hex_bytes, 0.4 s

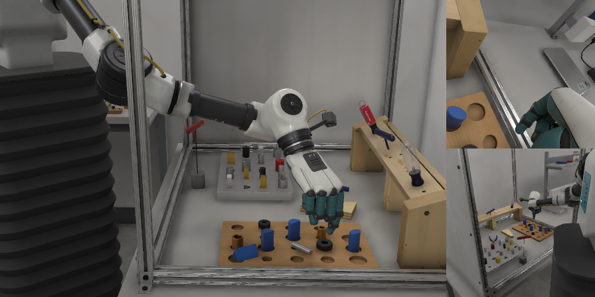R 182 442 877, 0 100 0, 52 0 -85, 15, tips 15 26 125, 16 68 126, 6 43 74, -10 40 66, -21 39 59. Base. Camera 1315, 0 32 95, 100 1 0

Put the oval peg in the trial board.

86683D85A8167E47FFD8480080080080080080080080080080080080080080080093866E8F5
